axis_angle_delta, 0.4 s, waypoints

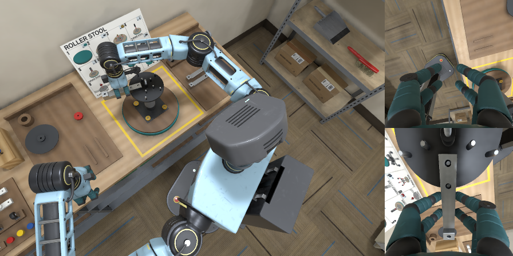R 565 -92 1045, 2 2 -100, -79 61 -1, 18, tips 19 -18 130, 19 17 130, -19 17 130, -19 -18 130. L 396 270 1127, 0 -1 -100, 80 -60 1, 26, tips 18 21 131, 19 -21 131, -19 -21 131, -19 21 131. Base. Camera 132 191 1861, 11 -34 -93, -85 -51 9

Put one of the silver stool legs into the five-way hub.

right position: 0.0 0.0 0.0; rotation: 0.06 0.60 -0.80 0.6; gripper: 3.3; thumb: 0.0 -0.8 0.0; index: 0.0 0.8 0.0; middle: 0.0 0.9 0.0; ring: 0.0 -0.8 0.1
left position: 0.1 0.0 0.0; rotation: 0.56 0.29 0.78 0.3; gripper: 2.6; index: 0.0 0.0 0.0; middle: 0.0 0.0 -0.1; ring: 0.0 0.0 0.0
base: 0.0 0.0 0.0
